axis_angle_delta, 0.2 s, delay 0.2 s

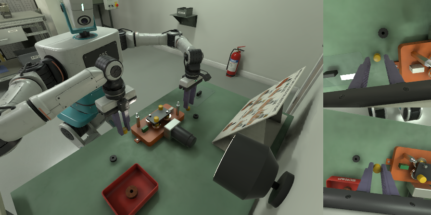R 364 -189 109, 1 0 -100, 29 96 1, 21. L 513 158 40, 0 0 -100, -29 -96 0, 38. Base. Camera 692 -508 575, -35 69 -64, 89 45 -1

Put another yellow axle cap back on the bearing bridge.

right position: 1.5 7.8 2.9; rotation: -0.60 0.68 0.42 0.2; gripper: 0.0
left position: 0.0 0.0 0.0
base: 0.0 0.0 0.0
